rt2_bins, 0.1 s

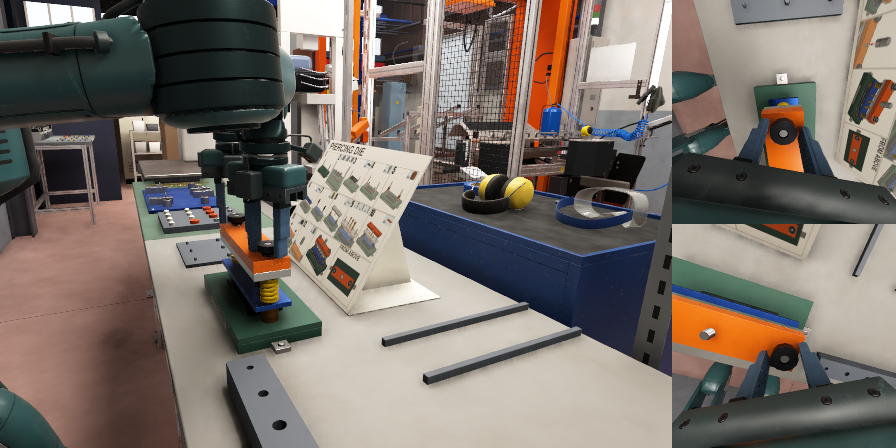R 444 -97 143, 0 0 -100, 49 -87 0, 40. L 448 92 146, 0 -1 -100, 95 -31 0, 40. Base. Camera 258 -681 337, 44 86 -25, 89 -45 1

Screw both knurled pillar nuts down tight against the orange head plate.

0 128 128 128 128 128 160 211 128 128 128 128 128 162 211 128 128 128
